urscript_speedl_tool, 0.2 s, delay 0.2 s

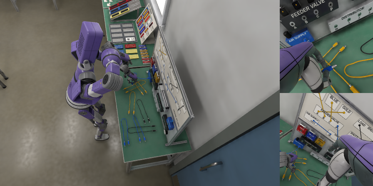R -32 1072 902, 0 100 0, 98 0 19, 72, tips 15 -12 123, 15 106 124, 6 44 74, -10 40 66. L 49 1494 1015, -9 97 -21, -97 -13 -19, 0, tips 17 -35 106, 19 -56 108, 7 -45 63, -10 -43 56. Base. Camera 1576, 7 85 52, 100 -8 0

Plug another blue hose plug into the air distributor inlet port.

speedl(in_tool([0.000, 0.000, 0.000, 0.00, 0.00, 0.00]), a=5) # right
rq_move(65) # right
set_thumb([0.000, 0.000, 0.000]) # right
set_index([0.000, 0.000, 0.000]) # right
set_middle([0.000, 0.000, 0.000]) # right
set_ring([0.000, 0.000, 0.000]) # right
speedl(in_tool([0.056, -0.030, -0.001, 0.02, 0.11, -0.64]), a=5) # left
rq_move(255) # left
set_thumb([0.000, 0.000, 0.000]) # left
set_index([0.000, 0.000, 0.000]) # left
set_middle([0.000, 0.000, 0.000]) # left
set_ring([0.000, 0.000, 0.000]) # left
set_base([0.000, 0.000, 0.00])
